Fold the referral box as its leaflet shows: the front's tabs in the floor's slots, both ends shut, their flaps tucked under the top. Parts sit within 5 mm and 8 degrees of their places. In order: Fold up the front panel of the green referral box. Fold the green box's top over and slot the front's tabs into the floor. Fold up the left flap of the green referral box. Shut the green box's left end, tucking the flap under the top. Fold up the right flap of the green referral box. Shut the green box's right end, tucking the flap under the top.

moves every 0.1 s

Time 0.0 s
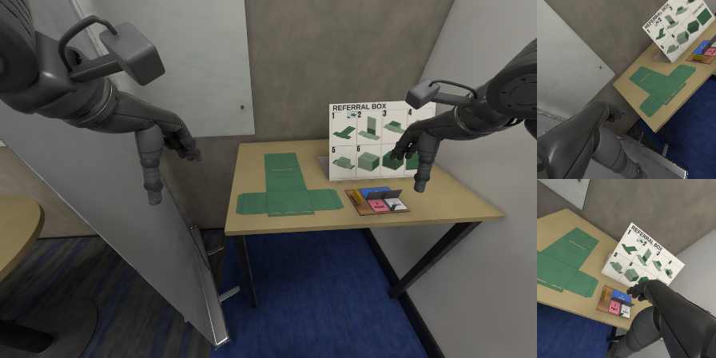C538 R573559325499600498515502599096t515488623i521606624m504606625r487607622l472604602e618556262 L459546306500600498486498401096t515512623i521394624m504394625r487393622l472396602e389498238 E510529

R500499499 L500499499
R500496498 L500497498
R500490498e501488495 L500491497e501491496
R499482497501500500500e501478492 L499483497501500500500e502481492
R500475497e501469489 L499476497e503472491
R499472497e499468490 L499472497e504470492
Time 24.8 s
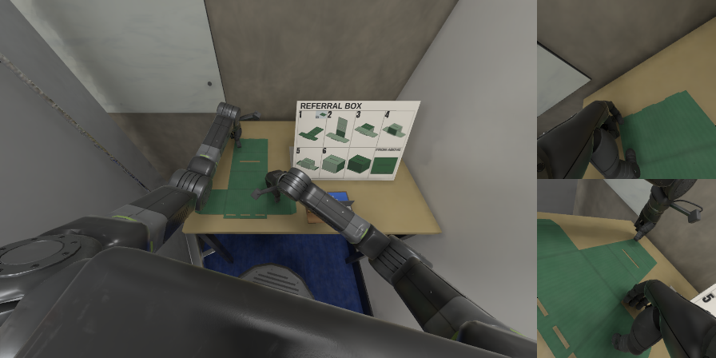C556 R504650332498600495466504594057t515511624i521583626m504583625r488584622l472585609e576614265 L462651399504598483521482404029t516483607i516422607m506456575r490460566l479461560e446603306 E514555

R502509497
R502506496500498500500
R502506494499496499500
R503506494499494499500
R503506495499493499500
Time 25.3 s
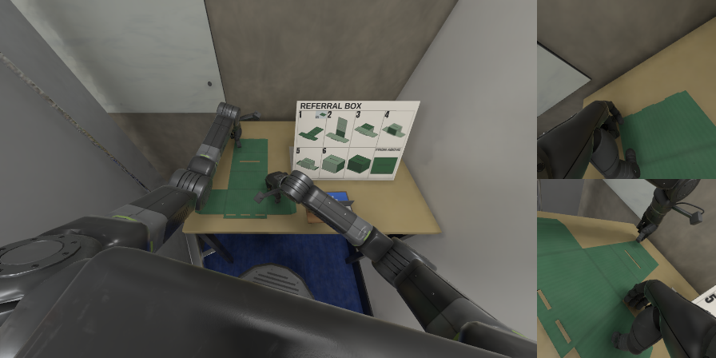C556 R504651331497600497461502592056t517513624i520585625m504583625r488584622l472585609e577614264 L462651399504598483521482404029t516483607i516422607m506456575r490460566l479461560e446603306 E514555

R503506496498492499500
R504506497499491499500t498497501i501497500
R504506497499491499500t497497501
R503506497499491499500i502496500
R503506498499492499500t497496500i501497500
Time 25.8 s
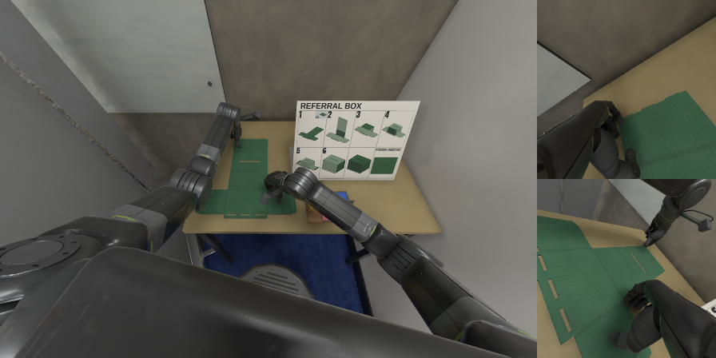C556 R505651331498600496449503586056t518512625i521583625m504583625r488584622l472585609e580612265 L462651399504598483521483404029t516483607i516422607m506456575r490460566l479461560e447603306 E514555

R503505498499494500500t496493499i501500500m500503500r500502500l500503500
R504500499t495491499i501502500m500504500r500503500l501501501
R504494498m500503500l500503500
R508492490499502504500t500496500i500505500m500504500r500504500l500503499
R513494481499505509500t501500500l500504499
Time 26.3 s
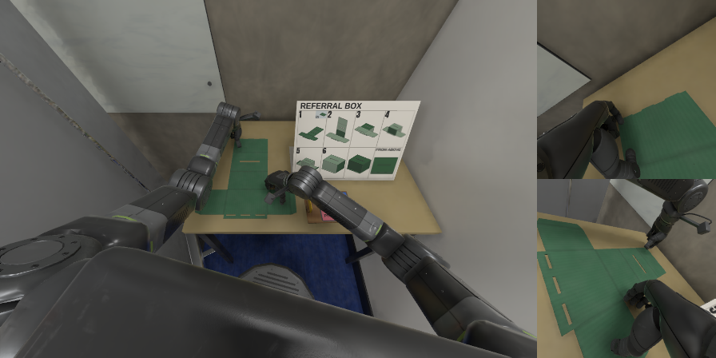C556 R507649329495600494447502585069t513503624i522587625m504588625r488588622l472589609e583611265 L462651399504598483521482404029t516483607i516422607m506456575r490460566l479461560e447603305 E514555

R515501477498507510500t502500500i499504500m500503500r500503500
R512504481498506508500
R506504490499503505500
hold
R500500499
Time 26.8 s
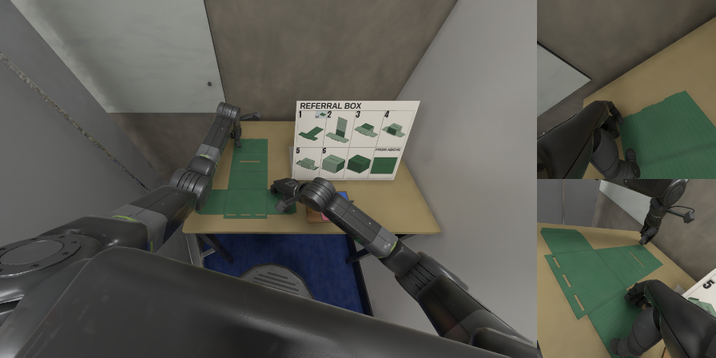C556 R510650324485599493453499588072t515503624i521589625m504590625r488590622l472591608e589615256 L462651399504598483521482404029t516483607i516422607m506456575r490460566l479461560e446603306 E514555

hold
Rt500501500
R500496499t500506500i500497500m500499500r500497500l500498501e502497504
R499489499t501517500i500492500m500496500
R497487504500502498500t502529497i499485499m500492499r500496500l500496501
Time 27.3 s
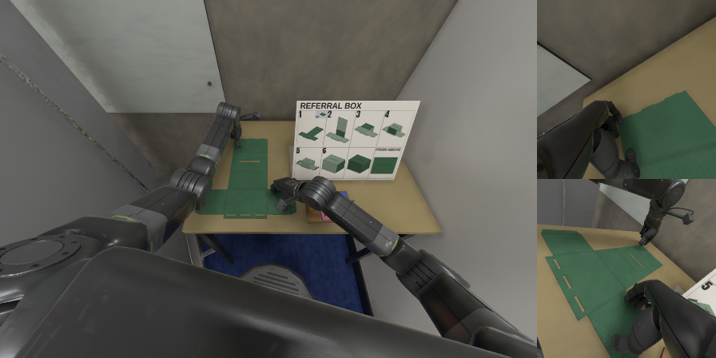C556 R510648323485599493453499588058t515513624i521584625m504587625r488587622l472590609e589614256 L462651399504598483521482404029t516483607i516422607m506456575r490460566l479461560e446603306 E514555

R492493512500506494500t503538492i499479498m500487498
R488500518500509491500t499492500i500502500m500497500r500497500l500497500
R485502521501510490500t498480503
R487503517501508492500t498475504r500498500
R493506509501505495500
